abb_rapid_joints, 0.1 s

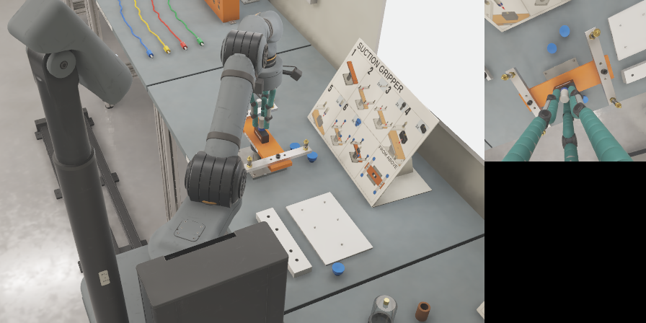R joints 47 -9 54 61 -21 76 -167, 546 -408 153, 0 0 -100, -95 -31 0, 22. Torso joints 849. Base. Camera -695 229 1273, 67 -31 -67, -42 -91 0
MoveAbsJ [46.6,-8.8,54.0,61.4,-21.4,76.1,-167.2], vmax, fine, tool0;
g_MoveTo 21.6;
Set_torso [849.1];
Set_base [0.0,0.0,0.0];

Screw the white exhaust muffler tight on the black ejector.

MoveAbsJ [46.7,-8.8,53.8,61.7,-21.2,75.9,-167.2], vmax, fine, tool0;
g_MoveTo 0.4;
